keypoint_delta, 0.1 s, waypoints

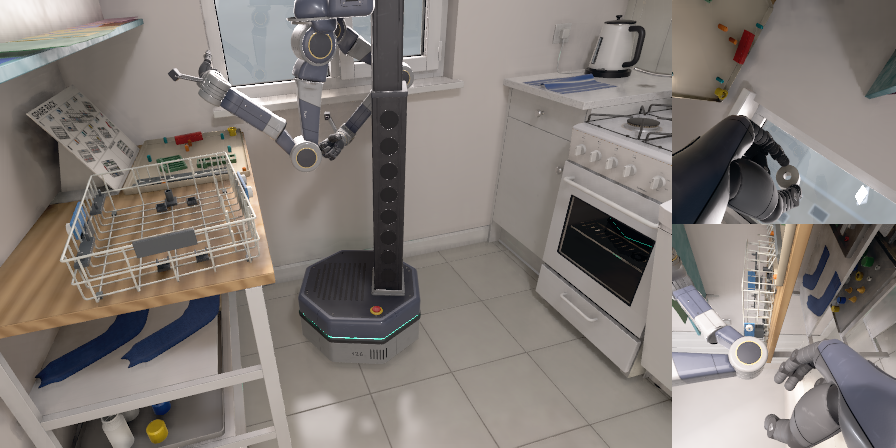R -39 466 1375, 25 -40 -88, -81 41 -42, 35, tips 15 22 124, 24 72 126, 7 72 125, -10 40 66, -22 39 59. L -405 169 1345, -2 -60 80, 48 -71 -52, 12, tips 16 -28 124, 15 -66 125, 7 -44 66, -10 -42 58, -21 -41 53. Base. Camera 1328, -3 50 87, 100 6 0

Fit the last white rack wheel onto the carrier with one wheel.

R500499500497504499504500502t500500500i500500500m499500500r500500499l500500499 L502503498488500498500482487t500496499i501504499m500500500r500500500l500500499 B500500500
